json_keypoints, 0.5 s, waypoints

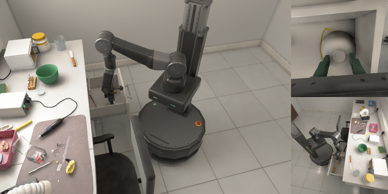R 195 -434 401, 0 0 -100, 71 71 0, 47. Camera 1064 375 1689, -60 -35 -72, -51 86 1
{"arm": {"points": [195.6, -434.5, 521.3, 171.8, -458.2, 401.3, 219.1, -410.7, 401.2]}}

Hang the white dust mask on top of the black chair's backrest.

{"arm": {"points": [194.2, -434.5, 507.7, 170.5, -458.5, 387.7, 217.8, -411.0, 387.6]}}
